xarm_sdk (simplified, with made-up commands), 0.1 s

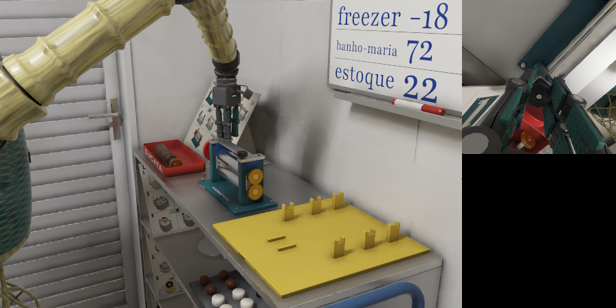R 797 55 174, 0 0 -100, -94 -34 0, 23. Base. Camera 88 -1170 546, 48 82 -30, 86 -51 -2
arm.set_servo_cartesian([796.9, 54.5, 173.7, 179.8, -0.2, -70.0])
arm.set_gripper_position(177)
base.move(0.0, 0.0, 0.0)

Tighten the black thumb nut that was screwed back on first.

arm.set_servo_cartesian([797.1, 54.3, 173.5, 179.7, -0.2, -71.0])
arm.set_gripper_position(338)
base.move(0.2, 0.1, 0.0)
